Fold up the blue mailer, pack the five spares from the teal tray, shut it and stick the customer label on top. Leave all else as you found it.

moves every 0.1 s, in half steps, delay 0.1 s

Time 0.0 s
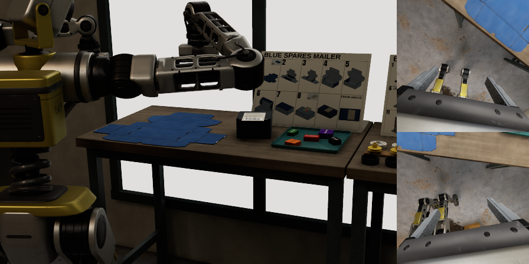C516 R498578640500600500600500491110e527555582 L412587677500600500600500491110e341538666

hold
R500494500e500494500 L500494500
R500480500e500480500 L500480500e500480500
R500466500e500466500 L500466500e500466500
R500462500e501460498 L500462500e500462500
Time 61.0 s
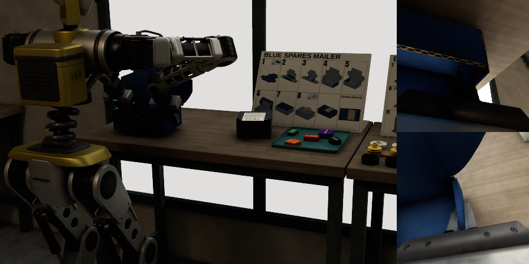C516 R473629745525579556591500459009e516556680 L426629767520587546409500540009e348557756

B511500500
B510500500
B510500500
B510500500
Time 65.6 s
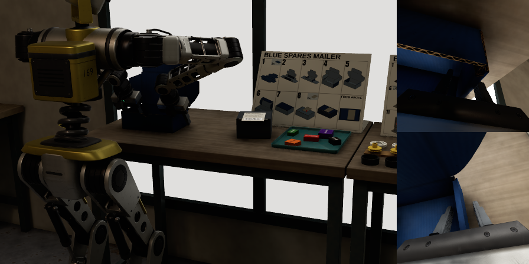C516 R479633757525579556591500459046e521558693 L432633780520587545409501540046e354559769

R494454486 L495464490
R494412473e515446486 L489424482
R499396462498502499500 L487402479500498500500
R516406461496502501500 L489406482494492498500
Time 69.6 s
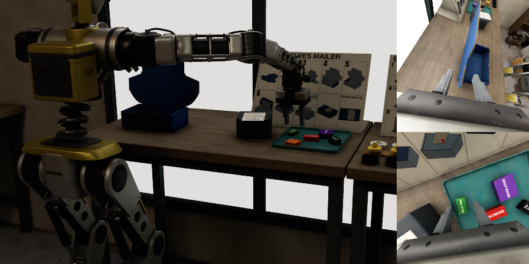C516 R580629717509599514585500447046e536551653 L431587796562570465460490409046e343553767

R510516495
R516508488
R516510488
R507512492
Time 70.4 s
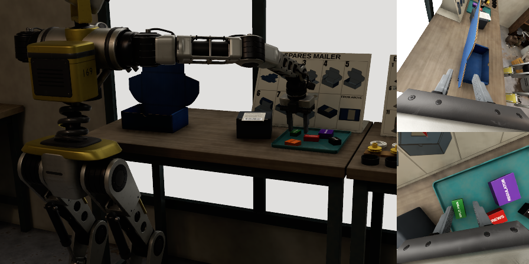C516 R583634714509598515585501447046e536554654 L431587796562570465460490409046e343553767

hold
hold
R500500500500500500460
R500500500500500500460
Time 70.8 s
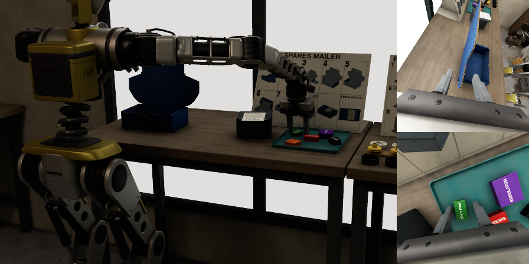C516 R583636715509598515585500447046e536554655 L431587796562570465460490409046e343553767

R500498500500500500468
hold
R500500500
hold
R500498500
R502486501
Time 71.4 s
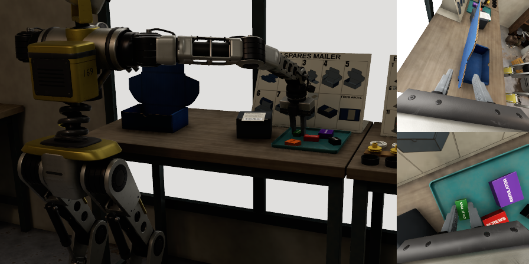C516 R583636715509598515585500447024e536554654 L431587796562570465460490409046e343553767

R502470501
R502448501
R502436501e502470486 Le498500499
R500454500
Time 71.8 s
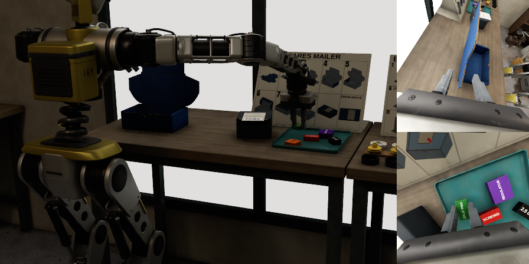C516 R584627715509598515585500447024e536552653 L431587796562570465460490409046e343553767

hold
R500500500
hold
R495494503
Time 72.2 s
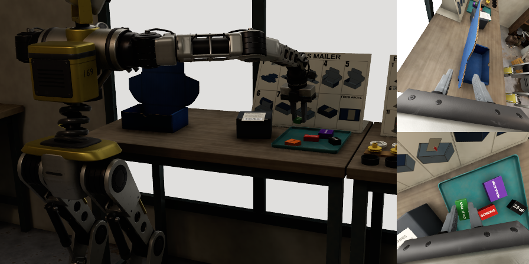C516 R584624715509598515585500447024e536549651 L431587796562570465460490409046e343553767

R469458514500498500500
R441422524
R415424533500496500500
R401452537499494502500
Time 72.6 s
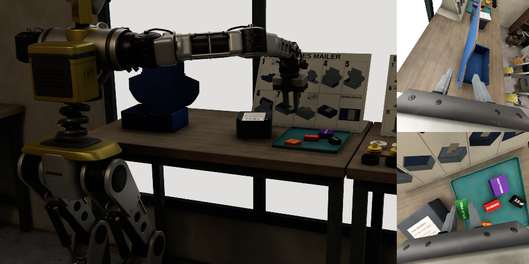C516 R575613718510598515585500448024e536546648 L431587796562570465460490409046e343553767

R389480542499494502500
R380494543e500488515
R380500545500496500500e499488523
R384502544500494500500e499488539
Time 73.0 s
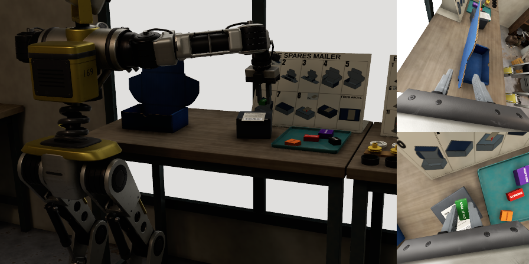C516 R551609727509598515587500451024e536544647 L431587796562570465460490409046e343553767

R386506545499494502500e497486545
R385506547499494502500
R381504548499494502500
R378504544500494500500
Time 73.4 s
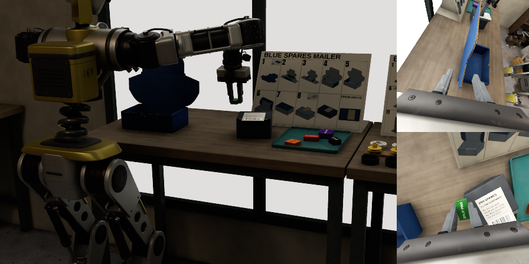C516 R527610737508599515589500455024e535541657 L431587796562570465460490409046e343553767

R380502543502494501500
R382500544e473486584
R385502549499496502500e464486591
R388506554e458490592
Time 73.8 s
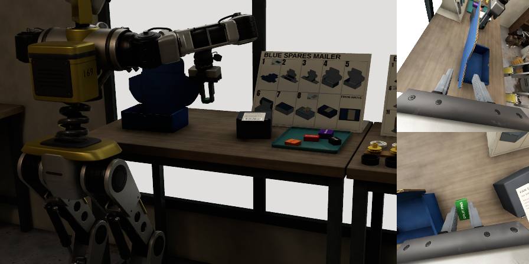C516 R501610746508598516591500458024e531539673 L431587796562570465460490409046e343553767

R391508557500496500500
R395512558
R407526553502498501500
R424546544
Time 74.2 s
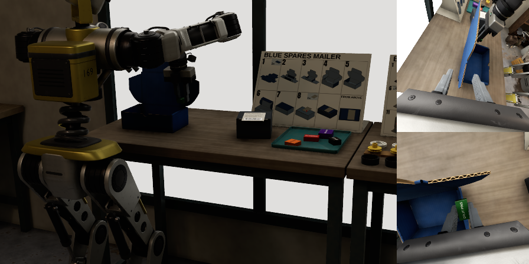C516 R478612758507599515592499460024e520539694 L431587796562570465460490409046e343553767

R457562525e465528540
R487572509
R500572500
R501566498
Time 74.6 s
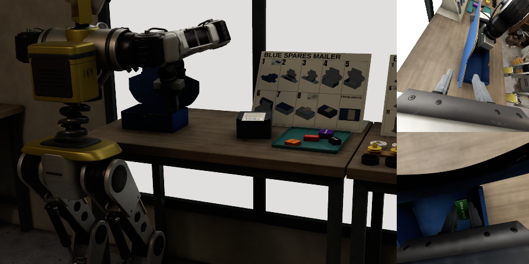C516 R470626763507598516592500460024e512545704 L431587796562570465460490409046e343553767

R501548498
R501530498
R500514500
R500506500
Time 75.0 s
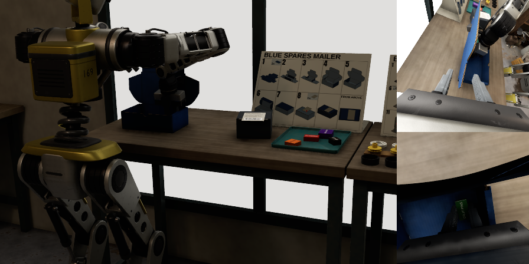C516 R470635762507598516592500460024e511551705 L431587796562570465460490409046e343553767

hold
hold
R500500500500500500514
R500500500500500500509
hold
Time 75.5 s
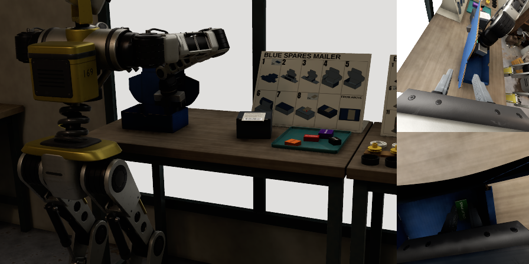C516 R470635762507598516592500460024e511552705 L431587796562570465460490409046e343553767

hold
R500494500
R502468501
R504436501e509462492
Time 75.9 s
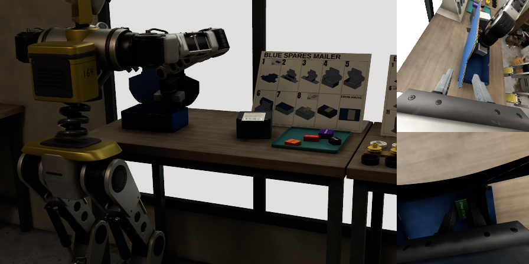C516 R470635762507598516592500460033e511552705 L431587796562570465460490409046e343553767

R507408498e515446484
R517396491e523438472
R549422469
R583456452500504500500
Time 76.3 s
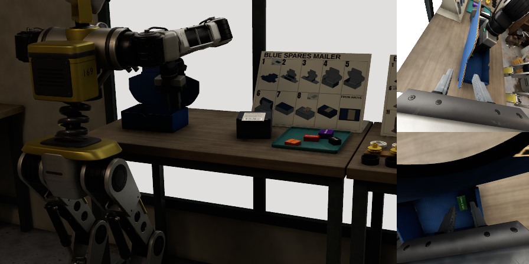C516 R472618762507598517592500460033e514542701 L431587796562570465460490409046e343553767

R602482439
R605488436498504499500e558494407
R604492433498506499500e551498401
R600494432500508500500e544504396
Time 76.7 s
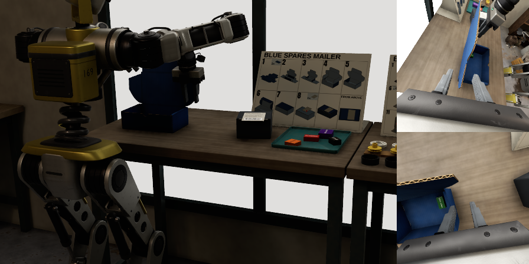C516 R491611750507598516591500458033e527538683 L431587796562570465460490409046e343553767

R599500428500510500500e536510394
R600500426498512499500e525508397
R600498424498512499500
R598496425498512499500
